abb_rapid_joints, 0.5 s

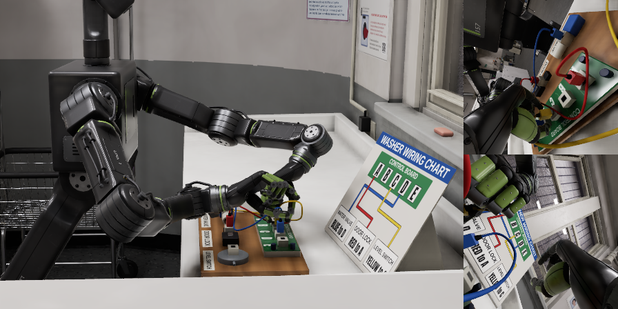R joints 35 56 -77 127 -57 -77 72, 487 -225 1004, 86 -36 -36, 49 37 79, 17, tips 15 24 125, 16 69 126, 6 44 74, -10 40 66, -22 39 60. L joints 67 -1 -62 46 100 -101 -139, 472 -74 925, 3 -48 -88, 100 7 0, 17, tips 15 -24 124, 15 -69 126, 6 -43 73, -10 -40 66, -21 -39 60. Torso joints 456. Base. Camera 375 -1820 1478, -1 98 -22, 100 1 0
T_ROB_R: MoveAbsJ [35.2,56.0,-77.0,126.7,-57.2,-76.5,71.6], vmax, fine, tool0;
T_ROB_R: g_MoveTo 17.3;
T_ROB_R: Set_thumb [15.3,24.2,124.5];
T_ROB_R: Set_index [15.6,68.9,125.6];
T_ROB_R: Set_middle [6.0,44.1,74.4];
T_ROB_R: Set_ring [-9.8,40.4,65.8];
T_ROB_R: Set_little [-21.6,38.9,59.7];
T_ROB_L: MoveAbsJ [67.3,-1.1,-62.0,46.5,99.6,-100.9,-139.2], vmax, fine, tool0;
T_ROB_L: g_MoveTo 17.0;
T_ROB_L: Set_thumb [15.1,-24.3,124.2];
T_ROB_L: Set_index [15.2,-69.5,125.6];
T_ROB_L: Set_middle [6.2,-43.2,73.5];
T_ROB_L: Set_ring [-9.8,-40.2,66.0];
T_ROB_L: Set_little [-21.0,-38.7,60.0];
Set_torso [456.1];
Set_base [0.0,0.0,0.0];

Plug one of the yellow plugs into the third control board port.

T_ROB_R: MoveAbsJ [35.4,56.0,-76.9,126.9,-56.9,-76.5,71.4], vmax, fine, tool0;
T_ROB_R: Set_thumb [15.2,24.4,124.5];
T_ROB_R: Set_index [15.4,69.6,125.5];
T_ROB_R: Set_middle [5.9,44.1,74.2];
T_ROB_R: Set_ring [-9.8,40.5,65.8];
T_ROB_R: Set_little [-21.4,38.9,59.7];
T_ROB_L: MoveAbsJ [70.2,-3.0,-67.7,42.4,102.2,-100.8,-138.7], vmax, fine, tool0;
T_ROB_L: g_MoveTo 16.9;
T_ROB_L: Set_thumb [15.2,-24.3,124.2];
T_ROB_L: Set_index [14.9,-69.8,125.6];
T_ROB_L: Set_middle [6.2,-44.2,74.5];
T_ROB_L: Set_ring [-9.8,-40.2,65.1];
T_ROB_L: Set_little [-20.8,-38.6,60.0];
Set_torso [454.8];
Set_base [0.1,0.0,0.0];
